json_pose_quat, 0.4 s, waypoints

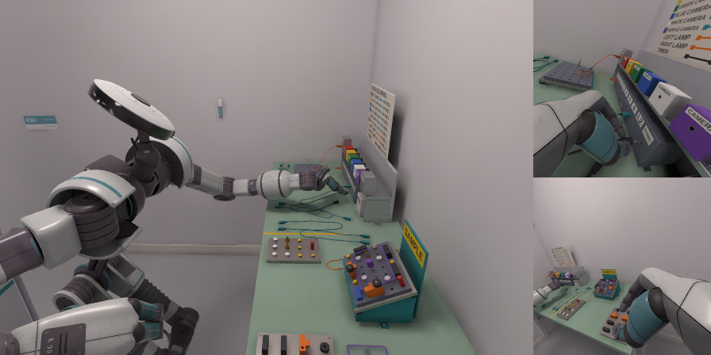R 397 -534 407, -6 70 -71, 97 21 13, 13, tips 22 34 153, 23 81 155, 8 54 93. L 803 654 61, 79 10 -60, 12 -99 0, 0, tips 23 -44 152, 24 -74 154, 9 -55 80. Base. Camera 653 -847 786, -15 91 -40, 99 14 -4
{"right": {"position": [0.397, -0.534, 0.407], "rotation": [0.255, -0.561, -0.735, -0.283], "gripper": 0.013, "thumb": [0.022, 0.034, 0.153], "index": [0.023, 0.081, 0.155], "middle": [0.008, 0.054, 0.093]}, "left": {"position": [0.803, 0.654, 0.061], "rotation": [0.027, -0.892, -0.055, -0.447], "gripper": 0.000, "thumb": [0.023, -0.044, 0.152], "index": [0.024, -0.074, 0.154], "middle": [0.009, -0.055, 0.080]}, "base": [0.000, 0.000, 0.000]}

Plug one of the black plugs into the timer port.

{"left": {"position": [0.814, 0.653, 0.059], "rotation": [0.034, -0.891, -0.060, -0.450], "thumb": [0.024, -0.048, 0.151], "index": [0.024, -0.070, 0.153]}}
